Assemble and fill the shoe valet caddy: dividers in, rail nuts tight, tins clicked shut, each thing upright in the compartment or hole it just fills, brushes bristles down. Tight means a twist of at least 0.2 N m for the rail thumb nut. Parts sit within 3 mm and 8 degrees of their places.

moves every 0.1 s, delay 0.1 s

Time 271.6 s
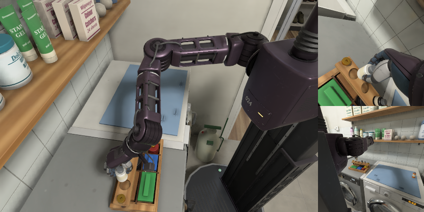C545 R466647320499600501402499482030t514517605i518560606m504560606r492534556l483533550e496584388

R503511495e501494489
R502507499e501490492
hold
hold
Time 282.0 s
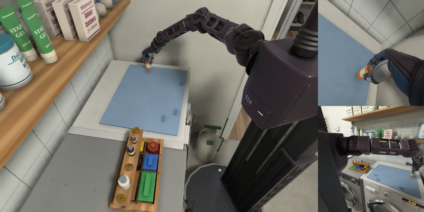C545 R479668506500600500406500533023t514521604i518556605m504557605r492534556l482533550e546589469

R498488456500498500500
R497489451500498500500
R497488446500498500500
R497488442500498500500
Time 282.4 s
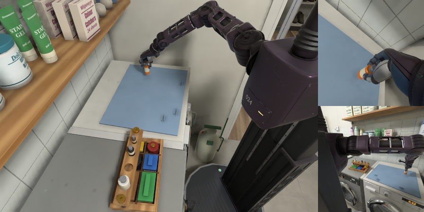C545 R478664491500600500405500531023t514521604i518556605m504557605r492534556l482533550e554583471

R497488440500498500500e501495499
R497489439500497500500e496498498
R498490440
R499491441500498500500
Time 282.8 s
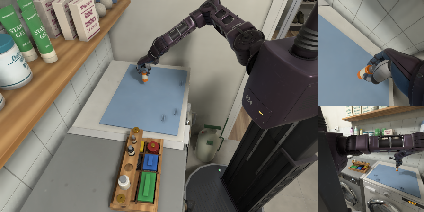C545 R476659467499600501404499527023t514521604i518556605m504557605r492534556l482533550e555581472

R498490441499497500500
R498490441499497499500
R498489440500497499500
R498488439
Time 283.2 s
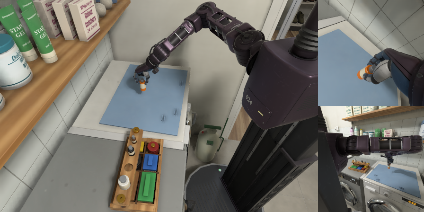C545 R475655440500600500403500524023t514521604i518556605m504557605r492534556l482533550e550584470

R498487439500498500500
R499487440499497500500
R500487441500497500500
R499488442500497500500
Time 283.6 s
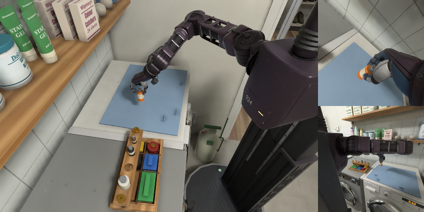C545 R475649415500600500402500520023t514521604i518557605m504557605r492534556l482533550e538590465

R497489442e459506470
R496491446500498499500e457487467
R496490450500497500500e459471465
R497489452e463467463
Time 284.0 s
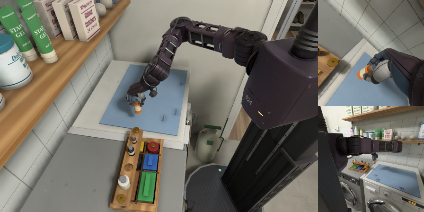C545 R473645392500600501401500517023t514521604i518557605m504557605r492534556l482533550e521592453

R498485448500498500500
R499485446500498499500e469468451
R500486442500497500500e472467444
R500487441500497500500e478467440
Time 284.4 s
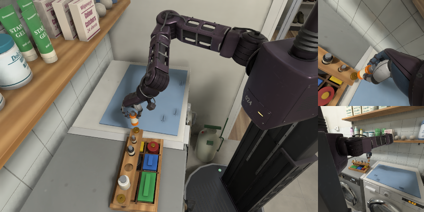C545 R472640371500600500401500514023t514521604i518557605m504557605r492534556l482533550e506579435

R499488439500497500500e484467436
R497490440500498500500e491468435
R496493442500498500500e497474436
R497505447500498500500e498493444
